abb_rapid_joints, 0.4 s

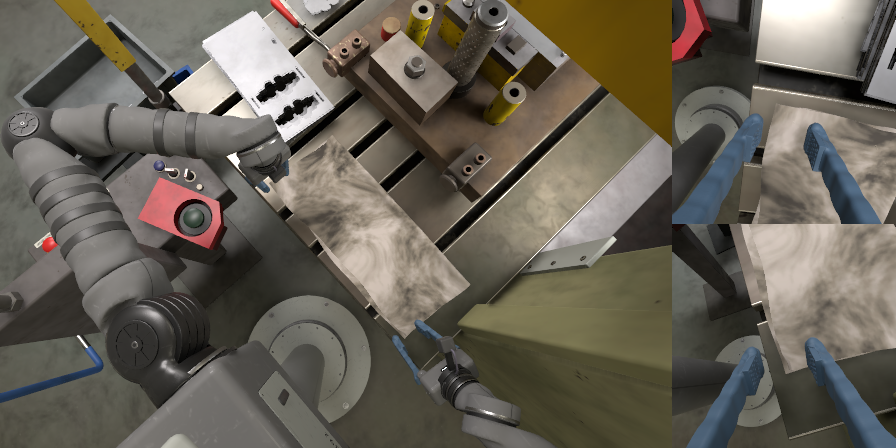R joints 109 47 -132 141 75 -33 -151, 325 -60 68, 5 56 -83, 99 -16 -5, 44. L joints 102 88 -111 133 -132 103 -77, 340 414 69, 1 7 -100, 100 0 1, 44. Camera 259 110 947, 13 14 -98, 74 -68 0
T_ROB_R: MoveAbsJ [109.3,46.7,-132.4,141.4,74.9,-33.2,-151.4], vmax, fine, tool0;
T_ROB_R: g_MoveTo 44.0;
T_ROB_L: MoveAbsJ [101.6,88.0,-111.1,132.6,-131.6,103.2,-77.0], vmax, fine, tool0;
T_ROB_L: g_MoveTo 43.8;

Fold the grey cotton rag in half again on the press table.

T_ROB_R: MoveAbsJ [110.6,46.8,-132.0,141.4,78.7,-33.2,-153.7], vmax, fine, tool0;
T_ROB_L: MoveAbsJ [102.4,87.8,-110.3,132.7,-131.2,105.1,-77.9], vmax, fine, tool0;
